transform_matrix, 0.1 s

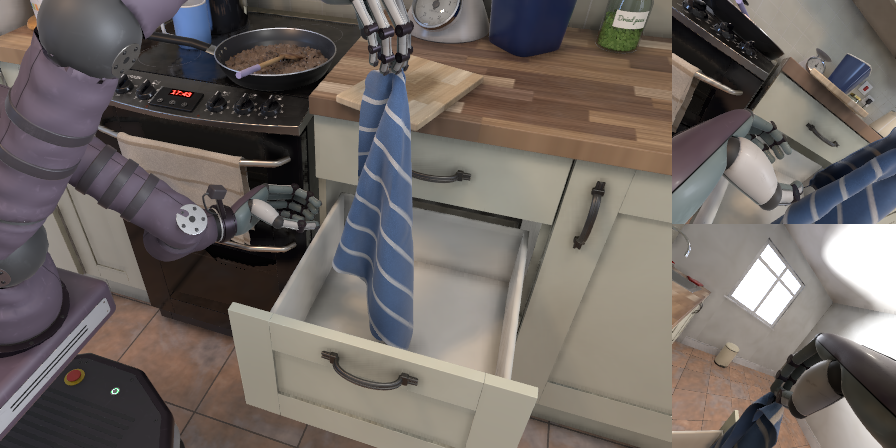R 405 -653 1088, -26 -52 -81, -37 -72 59, 0, tips 13 42 138, 21 44 141, 4 48 141, -13 43 136, -28 45 121. L 395 -520 790, 32 -91 -26, -94 -33 0, 40, tips 15 -14 140, 21 -69 141, 4 -70 140, -12 -70 136, -27 -73 121. Camera -300 -817 1391, 72 26 -64, 34 -94 0
right matrix: 0.892 -0.366 -0.264 0.405 -0.451 -0.722 -0.525 -0.653 0.002 0.587 -0.809 1.088; gripper: 0.000; thumb: 0.013 0.042 0.138; index: 0.021 0.044 0.141; middle: 0.004 0.048 0.141; ring: -0.013 0.043 0.136; little: -0.028 0.045 0.121
left matrix: 0.084 -0.945 0.316 0.395 -0.248 -0.327 -0.912 -0.520 0.965 -0.001 -0.262 0.790; gripper: 0.040; thumb: 0.015 -0.014 0.140; index: 0.021 -0.069 0.141; middle: 0.004 -0.070 0.140; ring: -0.012 -0.070 0.136; little: -0.027 -0.073 0.121

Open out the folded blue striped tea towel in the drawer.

right matrix: 0.892 -0.366 -0.264 0.405 -0.452 -0.721 -0.525 -0.653 0.002 0.588 -0.809 1.088; thumb: 0.019 0.070 0.125; index: 0.018 0.026 0.131; middle: 0.005 0.036 0.135; ring: -0.013 0.042 0.136
left matrix: 0.084 -0.945 0.316 0.395 -0.248 -0.327 -0.912 -0.520 0.965 -0.002 -0.262 0.790
